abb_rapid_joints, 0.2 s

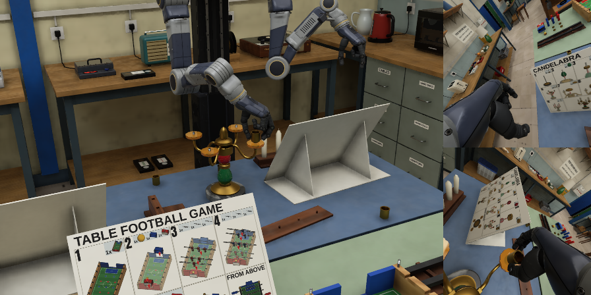R joints 2 22 -5 82 34 -86 -60, 496 -91 235, 0 -1 -100, 41 91 -1, 31, tips 15 23 124, 23 69 126, 7 70 125, -10 41 63, -22 40 58. L joints -11 12 68 134 8 -106 -27, 303 401 367, 1 0 -100, -88 -47 0, 43, tips 15 -7 124, 15 -87 126, 6 -44 74, -10 -40 66, -21 -39 60. Torso joints 836. Base. Camera 1809 -740 811, -85 34 -39, 38 92 -3
T_ROB_R: MoveAbsJ [2.1,22.4,-5.0,81.9,34.0,-86.0,-60.3], vmax, fine, tool0;
T_ROB_R: g_MoveTo 31.3;
T_ROB_R: Set_thumb [15.2,23.3,124.3];
T_ROB_R: Set_index [23.4,69.5,125.7];
T_ROB_R: Set_middle [6.6,69.7,125.5];
T_ROB_R: Set_ring [-9.6,41.1,63.3];
T_ROB_R: Set_little [-21.7,39.6,57.7];
T_ROB_L: MoveAbsJ [-11.0,11.9,68.4,134.0,8.3,-106.0,-27.4], vmax, fine, tool0;
T_ROB_L: g_MoveTo 42.9;
T_ROB_L: Set_thumb [14.9,-7.2,124.2];
T_ROB_L: Set_index [14.9,-86.6,125.8];
T_ROB_L: Set_middle [6.2,-43.6,74.2];
T_ROB_L: Set_ring [-9.8,-40.3,66.3];
T_ROB_L: Set_little [-21.1,-38.8,59.5];
Set_torso [835.5];
Set_base [0.0,0.0,0.0];

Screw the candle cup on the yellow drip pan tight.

T_ROB_R: MoveAbsJ [4.2,32.6,-8.4,67.7,41.7,-97.7,-83.6], vmax, fine, tool0;
T_ROB_R: g_MoveTo 31.1;
T_ROB_R: Set_thumb [15.3,23.3,124.3];
T_ROB_R: Set_index [23.4,69.4,125.8];
T_ROB_R: Set_middle [6.6,69.8,125.4];
T_ROB_R: Set_ring [-9.6,41.1,65.3];
T_ROB_R: Set_little [-21.8,39.5,59.3];
T_ROB_L: Set_thumb [14.9,-6.9,124.3];
T_ROB_L: Set_index [14.9,-86.8,125.8];
T_ROB_L: Set_middle [6.2,-43.6,74.3];
T_ROB_L: Set_ring [-9.9,-40.3,66.3];
T_ROB_L: Set_little [-20.8,-38.9,59.6];
